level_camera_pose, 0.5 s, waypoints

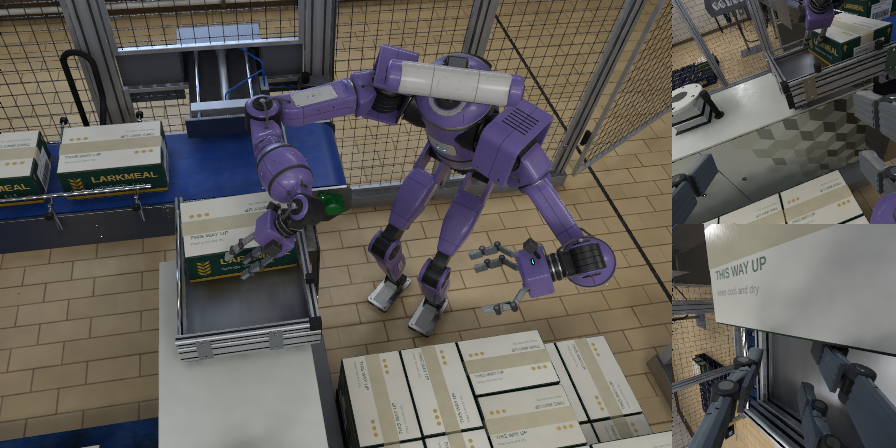R -189 1270 909, -69 72 -10, 72 68 -8, 45. L 385 1163 775, -90 43 -3, -1 6 100, 128. Camera 2201, 4 77 63, 100 -5 0
R453817477431572490572568492045 L596791444410543497499506600128

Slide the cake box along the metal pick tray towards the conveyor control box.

R452817478431572491572569493045
